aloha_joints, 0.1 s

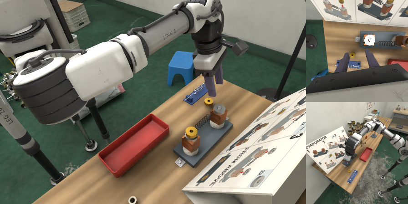R joints 24 107 -84 104 95 -87 77, 705 256 120, 23 4 -97, 9 -100 -2, 48. Torso joints 530. Camera 870 -199 527, -48 53 -70, 80 60 -10
[0.412, 1.870, -1.473, 1.821, 1.660, -1.511, 1.346, 0.44, 0.530]

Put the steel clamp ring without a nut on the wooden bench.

[0.505, 1.857, -1.468, 1.855, 1.584, -1.463, 1.216, 0.44, 0.530]
